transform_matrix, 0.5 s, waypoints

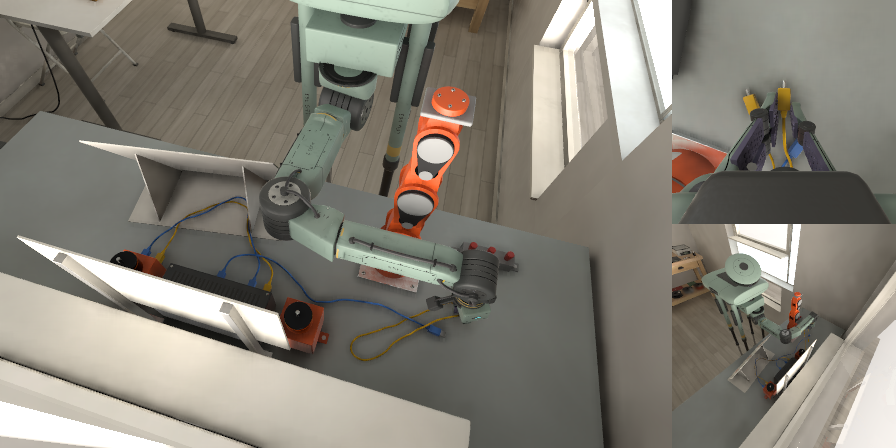R 604 388 43, -9 23 -97, 92 39 0, 15. Base. Camera 934 152 860, -50 -11 -86, -27 96 3
matrix: -0.379 0.921 -0.094 0.604 0.892 0.391 0.227 0.388 0.245 0.002 -0.969 0.043; gripper: 0.015
base: 0.000 0.000 0.000

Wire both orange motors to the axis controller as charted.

matrix: -0.224 0.974 -0.040 0.637 0.955 0.227 0.193 0.364 0.197 0.005 -0.980 0.107; gripper: 0.000
